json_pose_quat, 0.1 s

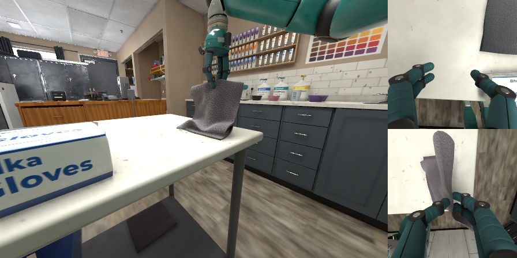R 464 -406 1003, 0 -2 -100, 0 -100 2, 3, tips 0 -13 146, 12 7 149, -12 7 147. L 499 290 1027, 29 1 -96, 1 -100 0, 70, tips 0 44 146, 12 -42 147, -12 -43 147. Head -40 14. Camera 168 -60 964, 74 -63 -25, -65 -76 0
{"right": {"position": [0.464, -0.406, 1.003], "rotation": [0.010, 1.000, 0.000, 0.001], "gripper": 0.003, "thumb": [0.000, -0.013, 0.146], "index": [0.012, 0.007, 0.149], "middle": [-0.012, 0.007, 0.147]}, "left": {"position": [0.499, 0.290, 1.027], "rotation": [0.002, -0.989, -0.004, -0.148], "gripper": 0.070, "thumb": [0.000, 0.044, 0.146], "index": [0.012, -0.042, 0.147], "middle": [-0.012, -0.043, 0.147]}, "head": [-0.702, 0.249]}

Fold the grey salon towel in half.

{"right": {"position": [0.464, -0.405, 1.004], "rotation": [0.011, 1.000, 0.001, -0.001], "gripper": 0.000, "thumb": [0.000, -0.001, 0.141], "index": [0.012, -0.006, 0.143], "middle": [-0.012, -0.003, 0.143]}, "left": {"position": [0.499, 0.290, 1.026], "index": [0.012, -0.043, 0.147]}, "head": [-0.699, 0.248]}
